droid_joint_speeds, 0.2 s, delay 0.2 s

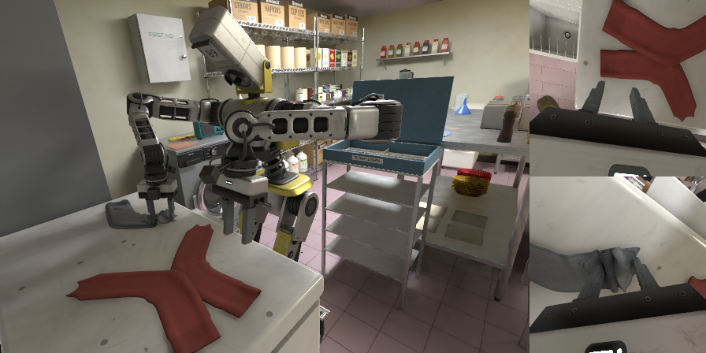R joints 105 22 -121 103 -84 64 32, 418 -82 866, 4 -4 -100, -70 71 -5, 52. L joints 106 71 -100 107 90 -85 37, 442 350 983, 18 1 -98, 2 -100 -1, 45. Torso joints 390. Base. Camera 717 721 1266, -66 -67 -34, -70 71 -6

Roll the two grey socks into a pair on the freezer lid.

[-0.01, 0.03, 0.00, -0.02, 0.02, 0.00, -0.05, 0.61, 0.00, 0.00, 0.00, 0.00, 0.00, 0.00, 0.00, 0.59, 0.000, 0.000, 0.000, 0.00]
